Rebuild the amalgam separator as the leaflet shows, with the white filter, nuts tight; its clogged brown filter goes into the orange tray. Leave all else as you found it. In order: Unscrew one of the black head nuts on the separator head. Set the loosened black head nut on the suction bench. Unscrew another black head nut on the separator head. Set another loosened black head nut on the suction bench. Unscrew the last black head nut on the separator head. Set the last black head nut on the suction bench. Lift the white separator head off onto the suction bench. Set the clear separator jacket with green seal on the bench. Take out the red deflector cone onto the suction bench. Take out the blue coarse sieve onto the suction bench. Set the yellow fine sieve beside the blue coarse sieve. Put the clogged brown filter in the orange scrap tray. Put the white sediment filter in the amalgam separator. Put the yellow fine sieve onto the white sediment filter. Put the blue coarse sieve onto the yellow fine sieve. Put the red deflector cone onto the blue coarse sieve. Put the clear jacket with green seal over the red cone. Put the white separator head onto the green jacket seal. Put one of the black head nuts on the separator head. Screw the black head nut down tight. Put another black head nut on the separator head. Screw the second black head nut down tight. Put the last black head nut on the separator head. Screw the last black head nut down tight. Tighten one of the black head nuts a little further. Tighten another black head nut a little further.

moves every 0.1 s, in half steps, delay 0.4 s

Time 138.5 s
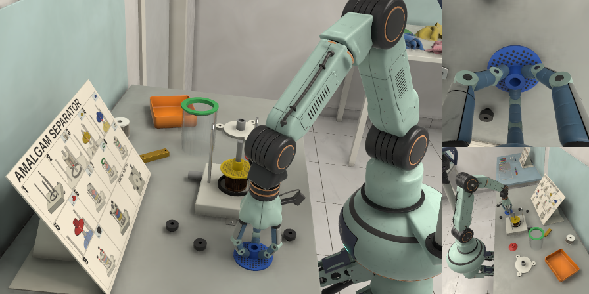C530 R532668423500600500489500401022t500481646i515509646m481510647e583555471

R494402534i503501500
R492400540
R492402543
R493402547
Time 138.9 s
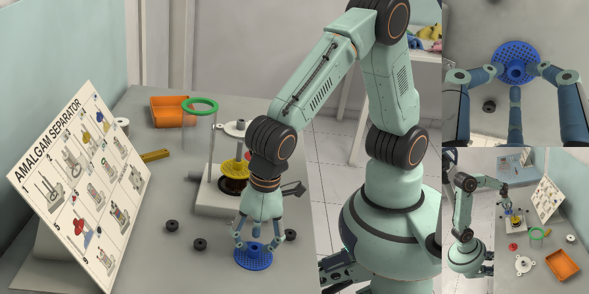C530 R532661423500600500489500401041t500471646i524514647m475515647e586553474

R492406552
R492422546
R490440542
R489450549
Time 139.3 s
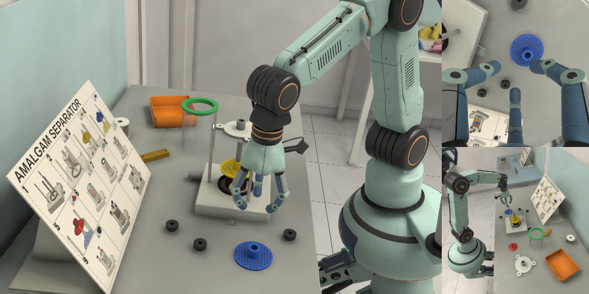C530 R530639431500600500489500401046t500469646i527515647m473515647e595548483

R489454562
R486462580
R483472596
R482476606
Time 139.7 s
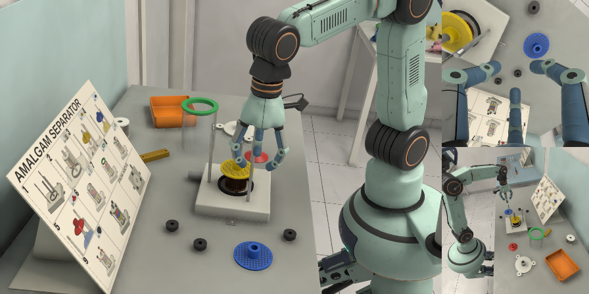C530 R529621442500600499489499401046t500469646i527515647m473515647e601545489

R483486599
R487526573
R492572543
R496598517
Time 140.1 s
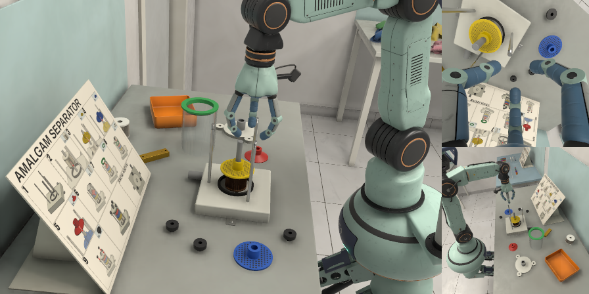C530 R525612459500600499489499401046t500469646i527515647m473515647e606544492

R498606506
R500602500
R503594500m501500500
R503574500t500504499i493496498m507496498
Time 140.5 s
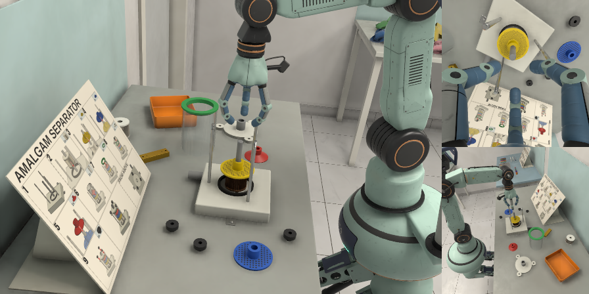C530 R523618475500600499489499401046t500469646i527515647m473515647e607544493

R501550498t500502500i498499500m502499500
R498522499t500506498i491495497m509495497
R500506500t500499501i501501501m500500501
Rt500499501m498501501
